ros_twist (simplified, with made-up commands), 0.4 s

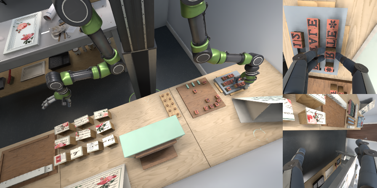R 217 -594 1083, 26 -72 -65, 22 -61 76, 126, tips 0 -75 146, 12 74 147, -12 74 147. L 214 698 907, -9 1 -100, 98 16 -9, 23, tips 0 21 145, 12 -20 146, -12 -19 147. Base. Camera 611 -22 1799, -46 -2 -89, 15 98 -10

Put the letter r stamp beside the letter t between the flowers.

right_twist: {linear: {x: 0.000, y: 0.000, z: 0.000}, angular: {x: 0.00, y: 0.00, z: 0.00}}
right_gripper: {position: 0.126}
right_thumb: {thumb_x: 0.000, thumb_y: 0.000, thumb_z: 0.000}
right_index: {index_x: 0.000, index_y: 0.000, index_z: 0.000}
right_middle: {middle_x: 0.000, middle_y: 0.000, middle_z: 0.000}
left_twist: {linear: {x: 0.004, y: 0.000, z: -0.008}, angular: {x: -0.02, y: 0.05, z: 0.00}}
left_gripper: {position: 0.009}
left_thumb: {thumb_x: 0.000, thumb_y: 0.000, thumb_z: 0.000}
left_index: {index_x: 0.000, index_y: 0.000, index_z: 0.000}
left_middle: {middle_x: 0.000, middle_y: 0.000, middle_z: 0.000}
cmd_vel: {linear: {x: 0.000, y: 0.000}, angular: {z: 0.000}}
